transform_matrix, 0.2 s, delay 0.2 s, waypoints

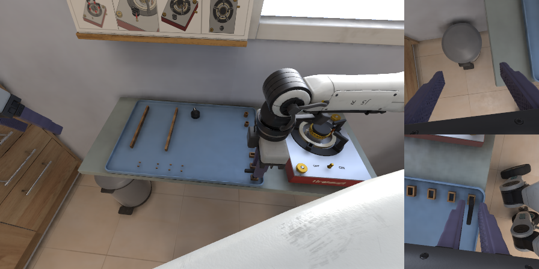R 304 -250 71, -4 -6 -100, -90 43 0, 22. L 590 286 144, 28 -13 -95, -44 -90 0, 93. Base. Head -20 52. Camera 141 -26 517, 58 -21 -79, -34 -94 0
right matrix: -0.431 -0.902 -0.035 0.304 -0.899 0.432 -0.064 -0.250 0.073 0.004 -0.997 0.071; gripper: 0.022
left matrix: 0.856 -0.436 0.278 0.590 -0.415 -0.900 -0.134 0.286 0.308 0.000 -0.951 0.144; gripper: 0.093
base: 0.000 0.000 0.000
head: -0.350 0.906

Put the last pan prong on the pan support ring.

right matrix: -0.435 -0.900 -0.038 0.304 -0.898 0.436 -0.063 -0.251 0.073 0.006 -0.997 0.054
left matrix: 0.856 -0.434 0.281 0.591 -0.413 -0.901 -0.134 0.285 0.311 -0.002 -0.950 0.144
base: -0.001 0.000 0.000
head: -0.349 0.904
